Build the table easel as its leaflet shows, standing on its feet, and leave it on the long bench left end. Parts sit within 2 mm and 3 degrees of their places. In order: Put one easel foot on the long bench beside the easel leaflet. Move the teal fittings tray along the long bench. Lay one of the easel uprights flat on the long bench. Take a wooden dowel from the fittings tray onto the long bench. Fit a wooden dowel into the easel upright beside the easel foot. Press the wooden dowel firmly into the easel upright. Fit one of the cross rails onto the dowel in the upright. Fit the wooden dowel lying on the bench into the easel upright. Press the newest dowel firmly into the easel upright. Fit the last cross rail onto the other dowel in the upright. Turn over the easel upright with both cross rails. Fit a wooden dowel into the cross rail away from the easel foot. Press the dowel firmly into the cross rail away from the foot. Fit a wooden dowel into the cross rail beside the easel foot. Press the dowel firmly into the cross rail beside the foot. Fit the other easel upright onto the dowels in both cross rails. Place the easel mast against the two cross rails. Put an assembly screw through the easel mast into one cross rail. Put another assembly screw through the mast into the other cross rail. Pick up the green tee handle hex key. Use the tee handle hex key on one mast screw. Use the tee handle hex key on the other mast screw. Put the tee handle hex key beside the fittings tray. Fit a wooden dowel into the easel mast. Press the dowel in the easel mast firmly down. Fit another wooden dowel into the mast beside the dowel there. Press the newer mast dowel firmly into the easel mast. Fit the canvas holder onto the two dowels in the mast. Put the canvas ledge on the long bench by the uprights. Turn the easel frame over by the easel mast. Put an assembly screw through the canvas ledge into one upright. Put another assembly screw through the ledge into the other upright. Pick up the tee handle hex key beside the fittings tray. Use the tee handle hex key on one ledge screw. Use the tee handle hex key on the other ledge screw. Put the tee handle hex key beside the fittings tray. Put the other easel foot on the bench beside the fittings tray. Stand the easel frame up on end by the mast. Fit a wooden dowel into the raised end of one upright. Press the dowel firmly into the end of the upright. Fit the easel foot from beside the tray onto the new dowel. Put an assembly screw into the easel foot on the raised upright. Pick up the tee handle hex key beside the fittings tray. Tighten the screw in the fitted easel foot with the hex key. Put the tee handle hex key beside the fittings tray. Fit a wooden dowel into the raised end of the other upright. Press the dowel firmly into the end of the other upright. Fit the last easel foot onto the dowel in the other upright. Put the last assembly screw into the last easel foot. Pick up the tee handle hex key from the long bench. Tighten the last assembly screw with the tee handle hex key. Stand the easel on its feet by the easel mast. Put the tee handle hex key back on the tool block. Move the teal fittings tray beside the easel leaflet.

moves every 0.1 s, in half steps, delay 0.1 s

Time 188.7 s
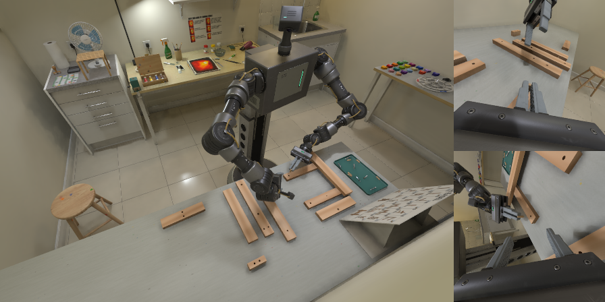C546 R564712399549558566495577436068e489629390 L584727425438537431426500567006e683683499

L502528500
L502516500
hold
L500502500
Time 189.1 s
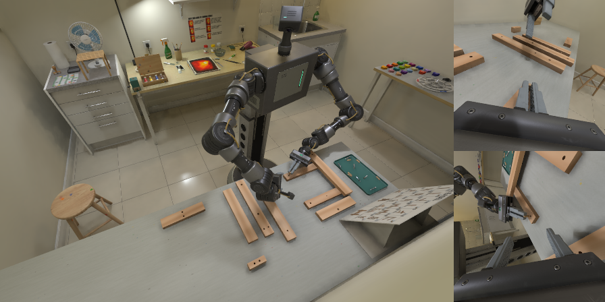C546 R564712399549557566495577436068e489629390 L584730425438537431426500567006e682685500

hold
hold
L498504500505500495500
L498508500508500491500
L498510500507500493500
